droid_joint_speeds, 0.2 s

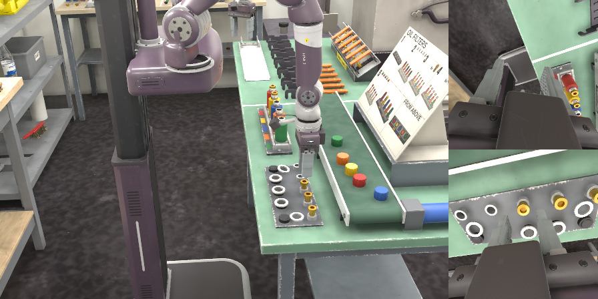R joints 17 41 43 92 -1 4 -16, 363 -281 946, -1 0 -100, -1 -100 0, 40. L joints 57 26 16 115 -1 22 0, 245 476 1110, 0 1 -100, 84 -54 0, 57. Torso joints 914. Base. Camera 118 -1517 1683, 2 88 -47, 100 -4 -4

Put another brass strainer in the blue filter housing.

[0.01, 0.35, 0.05, -0.26, -0.07, -0.13, 0.06, 0.58, -0.01, 0.00, 0.00, -0.01, 0.00, 0.00, 0.01, 0.40, 0.000, 0.000, 0.000, 0.00]
